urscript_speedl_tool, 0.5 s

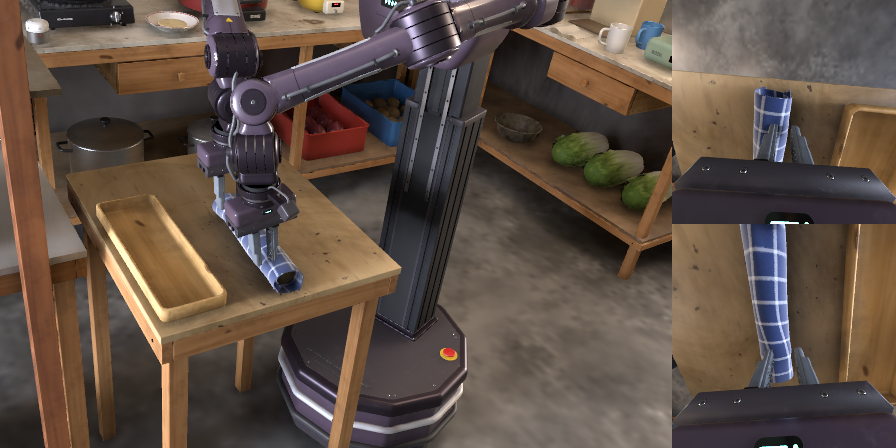R -113 705 1154, 5 100 3, -85 5 -52, 29. L -35 719 1007, 12 99 7, -84 14 -52, 18. Camera 774, 7 54 84, 99 -12 0

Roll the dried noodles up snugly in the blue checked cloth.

speedl(in_tool([0.007, -0.033, 0.018, -0.29, -0.01, 0.00]), a=5) # right
rq_move(81) # right
speedl(in_tool([0.000, 0.000, 0.000, 0.00, 0.00, 0.00]), a=5) # left
rq_move(213) # left
